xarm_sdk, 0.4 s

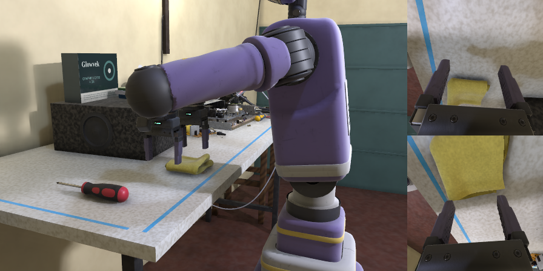R 323 -39 64, -6 0 -100, 99 -12 -6, 56. L 330 118 67, 0 0 -100, 100 -1 0, 65. Camera -61 814 298, 38 -90 -22, -92 -39 0
right.set_servo_cartesian([322.5, -38.6, 64.3, -176.8, 0.3, 83.3])
right.set_gripper_position(704)
left.set_servo_cartesian([330.4, 118.4, 67.3, 179.9, 0.3, 89.5])
left.set_gripper_position(814)

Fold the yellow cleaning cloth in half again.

right.set_servo_cartesian([322.0, -34.3, 61.3, -179.3, 0.3, 88.4])
right.set_gripper_position(706)
left.set_servo_cartesian([330.4, 123.6, 66.8, 180.0, 0.2, 89.6])
